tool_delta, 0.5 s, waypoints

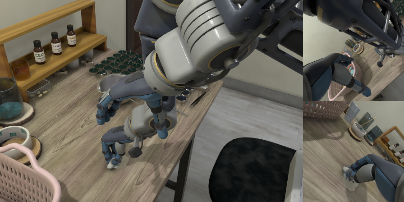R -71 568 515, -5 99 -9, -89 0 45, 0, tips 13 34 104, 18 46 106, 3 45 105, -10 40 102. L -12 308 363, 0 100 0, 89 0 -45, 81, tips 13 10 103, 18 -89 104, 3 -89 105, -11 -90 102. Camera 584, 3 59 81, 100 -5 0

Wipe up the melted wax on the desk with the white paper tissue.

R495489501500500500501t501510496i499492497m500497499r500500500
